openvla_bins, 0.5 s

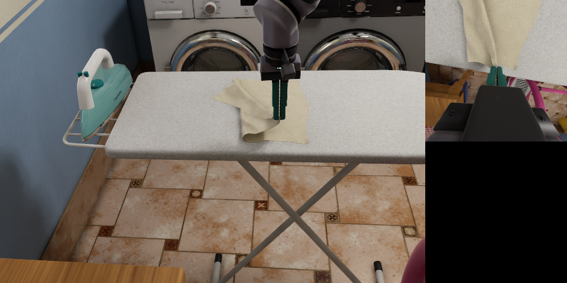R 149 -62 1039, 7 79 61, 100 -4 -6, 2. Camera 1554, -8 -78 -62

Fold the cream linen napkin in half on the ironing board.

157 146 138 128 128 128 17
